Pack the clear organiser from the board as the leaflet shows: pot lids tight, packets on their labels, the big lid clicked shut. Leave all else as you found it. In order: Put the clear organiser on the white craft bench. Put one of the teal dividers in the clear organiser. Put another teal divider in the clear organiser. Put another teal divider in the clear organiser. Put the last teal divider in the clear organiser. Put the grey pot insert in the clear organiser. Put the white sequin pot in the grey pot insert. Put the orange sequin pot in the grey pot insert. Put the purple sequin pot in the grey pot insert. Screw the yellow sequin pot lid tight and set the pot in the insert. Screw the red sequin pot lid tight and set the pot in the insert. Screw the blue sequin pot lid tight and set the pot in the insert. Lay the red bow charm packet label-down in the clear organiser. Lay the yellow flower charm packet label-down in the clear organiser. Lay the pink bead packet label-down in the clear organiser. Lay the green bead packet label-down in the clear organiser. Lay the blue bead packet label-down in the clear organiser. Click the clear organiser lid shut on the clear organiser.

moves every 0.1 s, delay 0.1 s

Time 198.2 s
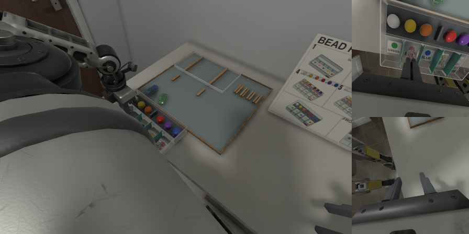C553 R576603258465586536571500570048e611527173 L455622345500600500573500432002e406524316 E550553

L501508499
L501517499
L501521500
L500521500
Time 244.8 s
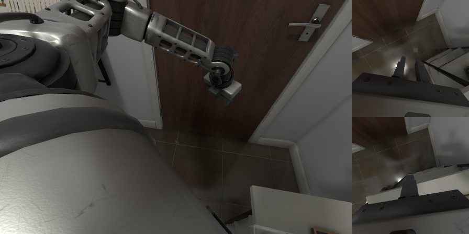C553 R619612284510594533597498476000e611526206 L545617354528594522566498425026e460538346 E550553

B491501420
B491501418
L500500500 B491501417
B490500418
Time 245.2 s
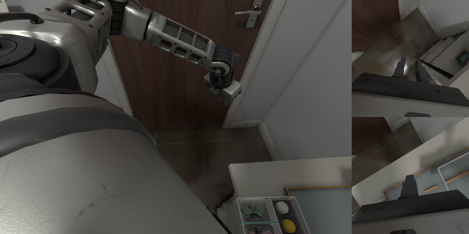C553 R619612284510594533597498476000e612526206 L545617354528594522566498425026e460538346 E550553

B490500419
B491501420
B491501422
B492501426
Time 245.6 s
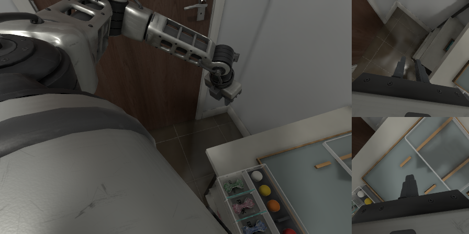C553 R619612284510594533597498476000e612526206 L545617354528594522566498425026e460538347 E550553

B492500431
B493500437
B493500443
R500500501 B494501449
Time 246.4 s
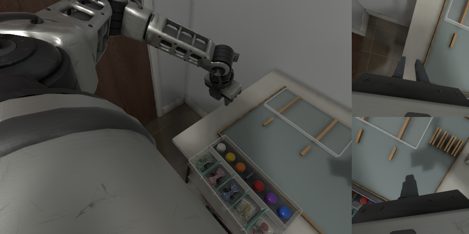C553 R619612284510594533597498476000e611526204 L545617354528594522566498425026e462538347 E550553

R499500501 B499500488
R499500502 L499500501
hold
hold
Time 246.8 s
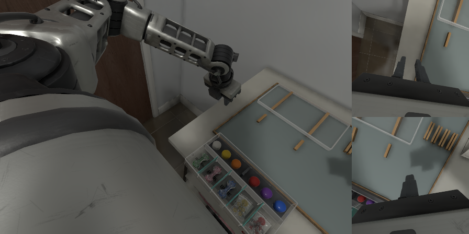C553 R619612285510594533597498476000e611526202 L545617354528594522566498425026e463538347 E550553

hold
hold
R503500505500504500500 L512499506501500499474
R507501510501508499500 L526498512502501498500
R511502515502511498500 L539498517503502497500
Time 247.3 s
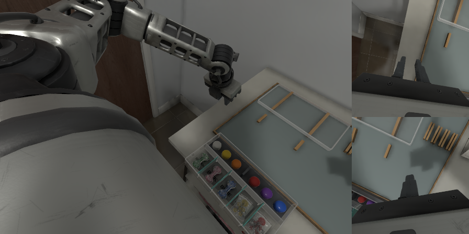C553 R619612285510594533597498475000e610526203 L545617355528593522566498425026e464538347 E550553

R513503517502514498500 L546497521504502497500
R514502520502515498500 L550496523504502496500
R515502520503515498500 L550497523504502496500e544503492
R515501520503516498500 L548498522504501496500e544505489
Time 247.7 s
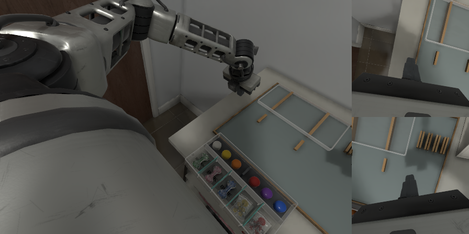C553 R625613293520592533590496456000e608528211 L565616364533591526563498423000e479541346 E550553

R515502519504516498500 L545499520505501496500
R514502519504515498500 L535503516504501497500
R514503519504514498500 L524505511503501498500
R513503519504513498500 L513504506
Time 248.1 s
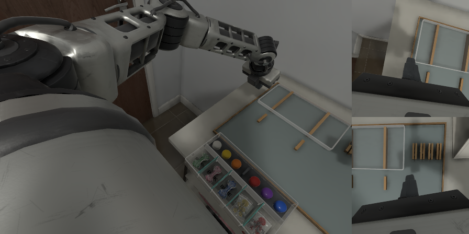C553 R631613301530590531577497436000e605531220 L584616372538588530562500421000e497543340 E550553

R512505517505512497500
R510506513504510498500
R507508509503507499500
R503505505
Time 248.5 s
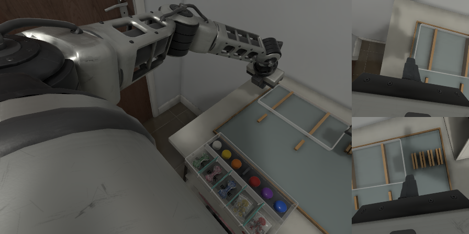C553 R637615308538587531564499423000e600536228 L587617373539587531561500421000e500545338 E550553

R501502502500501499500
hold
hold
B501500500
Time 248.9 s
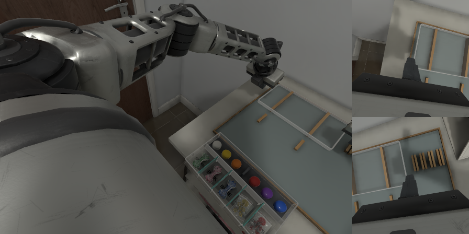C553 R637617309540587530561500421000e598538230 L587617373539587531561500421000e500545338 E550553

B510500500
B524500500
B536500500
B537500500
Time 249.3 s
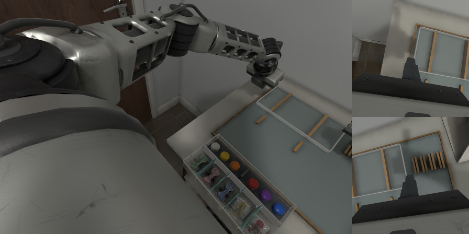C553 R638616310540586530561499421000e601538231 L588616374539586531561500421000e502545340 E550553

B528500500
B512500500
hold
hold
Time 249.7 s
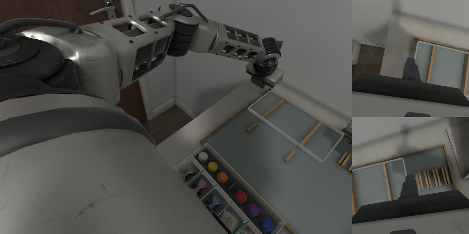C553 R637617309539587530562499421000e598538229 L587617373539587531562500421000e499545337 E550553

B493500500
B489500500
hold
hold
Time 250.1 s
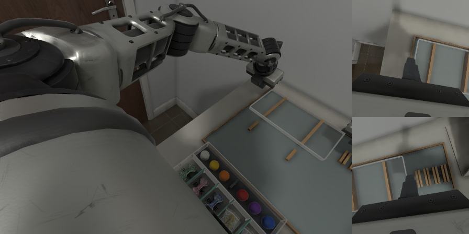C553 R637617309539587530562499421000e598538229 L587617373539587531562500421000e500545338 E550553

hold
hold
hold
hold
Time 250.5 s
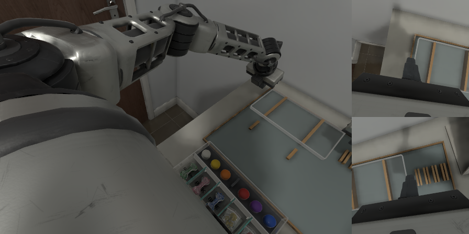C553 R637617309540587530562499421000e598538230 L587617373539587531562500421000e500545338 E550553

hold
hold
hold
hold
hold
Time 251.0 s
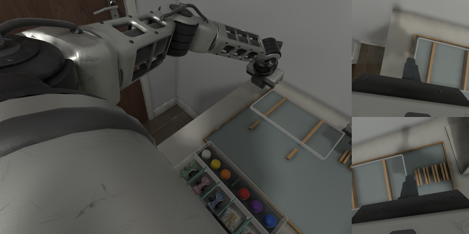C553 R637617309540587530561499421000e598538230 L587617373539587531562500421000e500545338 E550553

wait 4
B499500500
B497500500
B495500500
B495500500
B501500500
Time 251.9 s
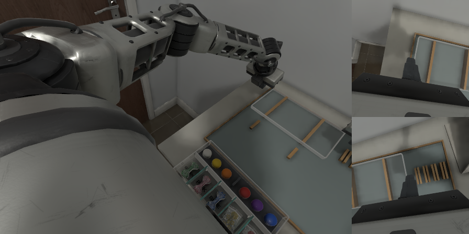C553 R637617309540587530561499421000e598538230 L587617373539587531562500421000e500545338 E550553

R502507502501500499500 L502507502501500499500
R506517504502500497500 L505517504502500497500
R506523504503499496500 L505523504503500496500
R505522504504499495500 L505522503504499495500
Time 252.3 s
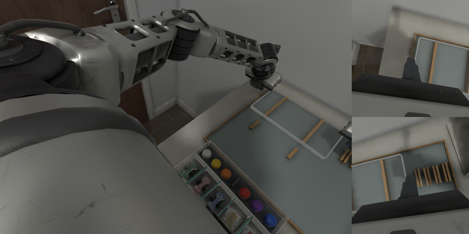C553 R639621310542585532562499421000e597541230 L588621374541585533562500421000e501547337 E550553

R504522504503500497500 L505522502503499496500
R502520504 L504520500
R498513504501500499500 L503513498
R495506505 L504505494
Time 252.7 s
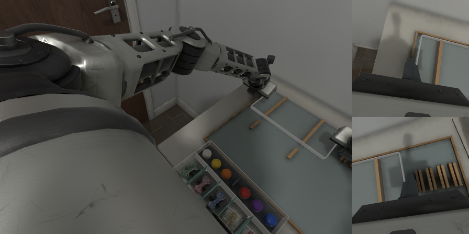C553 R640630312545582535562500421000e593549233 L590630375545582535562500422000e504553333 E550553

R495501506 L505501493
R494500507 L506500493
R494500507 L506500494
hold
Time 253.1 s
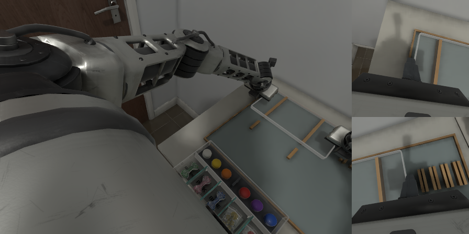C553 R639631313546582535561499421000e590551236 L591631374544582536563501422000e506554332 E550553

hold
R494493506 L505493493
R494484506 L505484493
R493475505 L504475492
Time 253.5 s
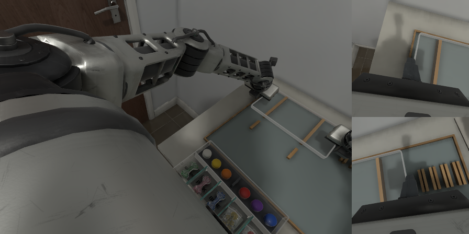C553 R639630313546582534561498421000e590551236 L591630374543582537563502422000e506554332 E550553

R490471503 L502471490
R481470496 L493470483
R471473487 L483474474
R461484478501499502500 L474483466
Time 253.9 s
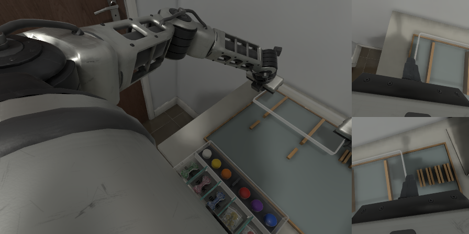C553 R635618311547582534561498421000e597540231 L587618371543582538563502423000e499547338 E550553

R456494474e517485476 L469493462498503499500e466491514
R454498473 L467498461e466493511
R454498473 L466499461e467497508
R454498473 L466499460e468499506
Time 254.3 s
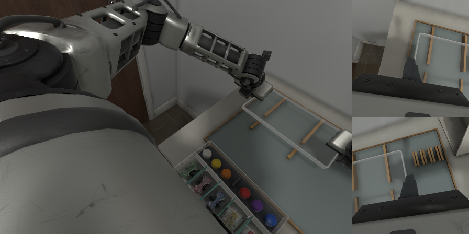C553 R619615298547582533560498420000e604531221 L572615358543582537563502422000e484542345 E550553

R454499473 L466499460e470501504
R454499473502499502500 L466499460e471502502
R454499473 L466499460e471502501
R454498472 L466499460498503498500e474503499
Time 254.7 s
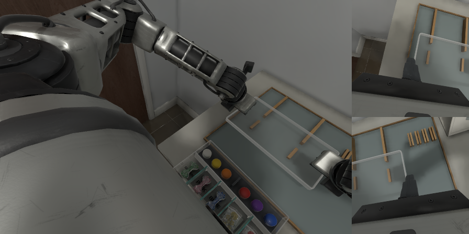C553 R602615284547582533560498420000e607529215 L555615345543582538563503422000e470542347 E550553

R454499472501499502500 L466499460e475501499
R454499473 L466499460
R455499474 L468499461
R462498479 L474499466
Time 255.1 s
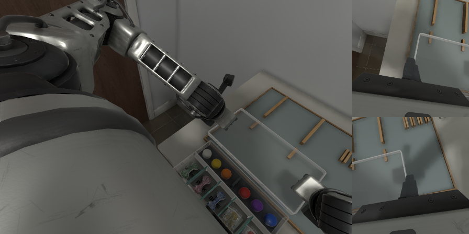C553 R585615270547582532559497419000e607532214 L538615331543582538562503422000e459543346 E550553

R471498487 L482498473497503498500
R482499496 L493498482
R490498502
R494498505
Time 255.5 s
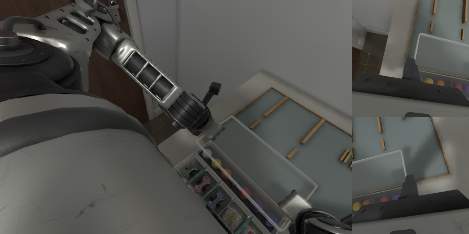C553 R577615263547582532559497419000e607536215 L531615325544582537562502421000e453544345 E550553

hold
B498500500
B490500500
B475500500
B461500500
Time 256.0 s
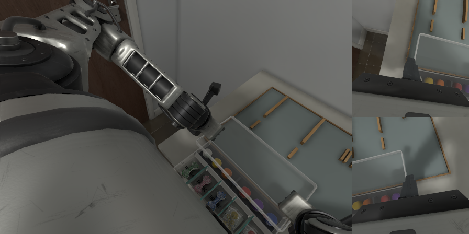C553 R577616263547582532559497420000e606536214 L530615324543582537562502421000e452544344 E550553

B453500500
B455500500
B465500500
B482500500
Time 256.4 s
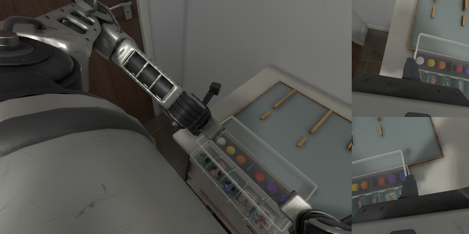C553 R577615263547582532559497419000e607536215 L531615325544582537562502421000e453544345 E550553

hold
hold
hold
L504498491
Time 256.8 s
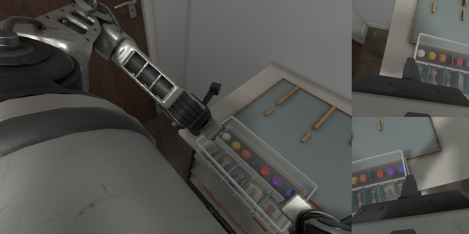C553 R577616263547582532559497420000e606536215 L530615324544582537562502421000e452544345 E550553

hold
hold
L505498492
B494500500
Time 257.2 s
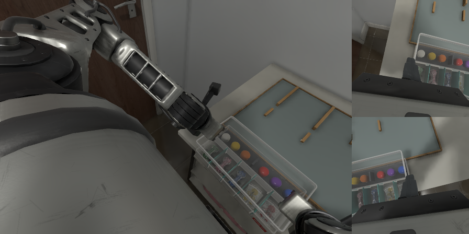C553 R577615263547582532559497420000e607536215 L530615325544582537562502421000e453544345 E550553

B481500500
B465500500
B453500500
B448500500
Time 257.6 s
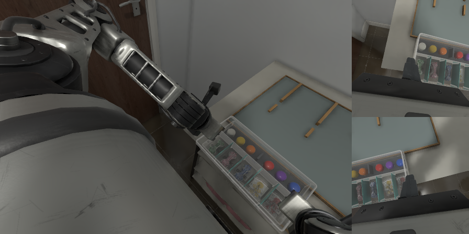C553 R577616263547582532559497420000e608536216 L530615325543582537562502422000e454544346 E550553

B451500500
B461500500
B476500500
hold
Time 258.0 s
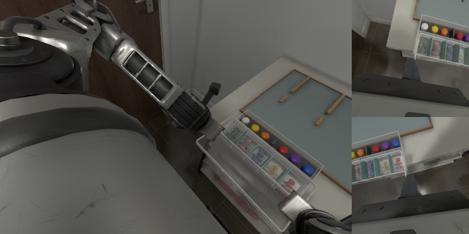C553 R577615263547582532559497419000e608536216 L531615325544582537562502421000e454544346 E550553

hold
hold
hold
hold
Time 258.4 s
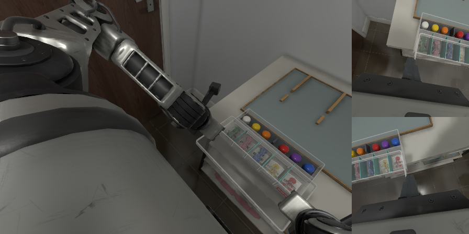C553 R577615263547582532559497420000e606536215 L530615325544582537562502421000e452544345 E550553

hold
hold
R504498513 L514498499
R515498521 L524498507498502498500
R523498528 L533499513
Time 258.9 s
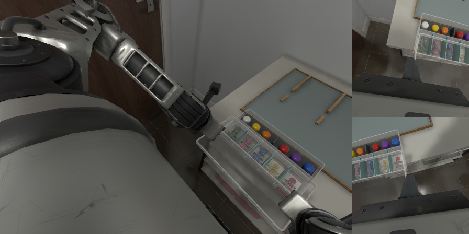C553 R578615264547582532559497420000e607536214 L532615326544582537562502421000e453544345 E550553

R527498531e502489497 L537499517
R529498533503498501500e501491499 L539498518
R528498532e500493501 L538498518e526496502
R523498528 L533498514
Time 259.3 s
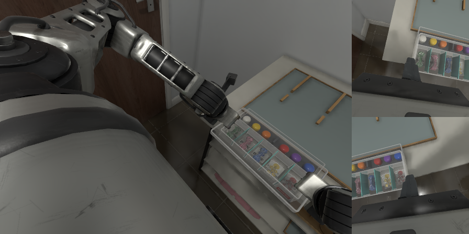C553 R590616273547582532559497420000e608532213 L543616334544582537562502422000e461544346 E550553

R516497522 L526498508
R506497514 L516498501498501498500
R498497509
hold
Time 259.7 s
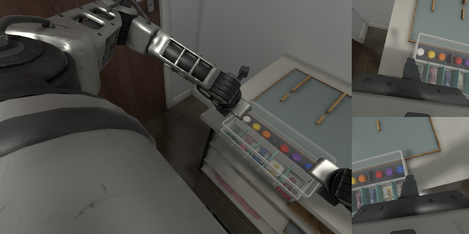C553 R600616281547582532559498420000e608531213 L553616342544582537562502422000e467543346 E550553

hold
R494505506 L506505493
R494512506 L506512493
R494515505 L505515492498503499500
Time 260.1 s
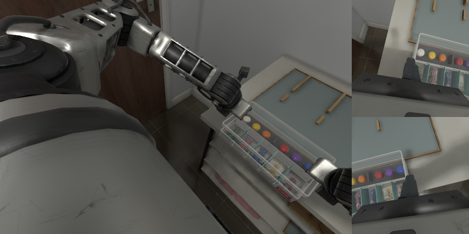C553 R601618281547582532559498420000e608532213 L554618343543582537563502422000e468544346 E550553

R494513506 L505513492
R494510505e498506504 L505510492
R494507506 L505508492498502498500
R494505506 L505506493
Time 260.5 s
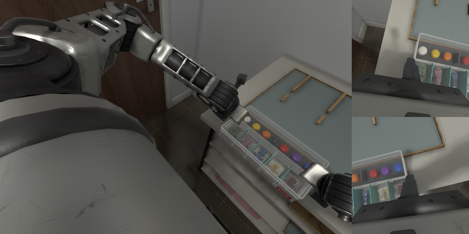C553 R601624281547582533559498420000e607536214 L554623343544582537562502421000e469547346 E550553

R494505505 L505505492
R494505505 L505505492
R494505506 L505505493
R494505506 L505506493
